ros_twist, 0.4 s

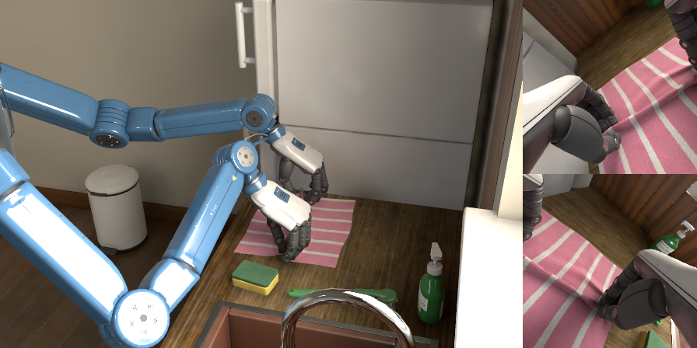R 723 -332 21, -3 3 -100, 74 -67 -4, 0, tips 21 55 177, 30 71 178, 5 70 178, -18 70 173, -40 73 155. L 859 -167 20, -3 2 -100, -74 67 3, 12, tips 23 -53 174, 30 -86 176, 6 -87 176, -17 -85 172, -39 -88 155. Camera 105 -1440 1001, 38 77 -52, 88 -47 -4

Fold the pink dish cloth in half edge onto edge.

right_twist: {linear: {x: 0.000, y: -0.001, z: -0.001}, angular: {x: 0.00, y: 0.00, z: 0.00}}
right_gripper: {position: 0.000}
right_thumb: {thumb_x: 0.000, thumb_y: 0.000, thumb_z: 0.000}
right_index: {index_x: 0.000, index_y: -0.003, index_z: -0.001}
right_middle: {middle_x: 0.000, middle_y: 0.000, middle_z: 0.000}
right_ring: {ring_x: 0.000, ring_y: 0.000, ring_z: 0.000}
right_little: {little_x: 0.000, little_y: 0.000, little_z: 0.000}
left_twist: {linear: {x: 0.001, y: 0.001, z: 0.000}, angular: {x: 0.00, y: 0.00, z: 0.00}}
left_gripper: {position: 0.011}
left_thumb: {thumb_x: 0.000, thumb_y: -0.004, thumb_z: 0.000}
left_index: {index_x: 0.000, index_y: 0.003, index_z: -0.001}
left_middle: {middle_x: 0.000, middle_y: 0.003, middle_z: -0.001}
left_ring: {ring_x: 0.000, ring_y: 0.004, ring_z: 0.000}
left_little: {little_x: 0.000, little_y: 0.004, little_z: 0.000}
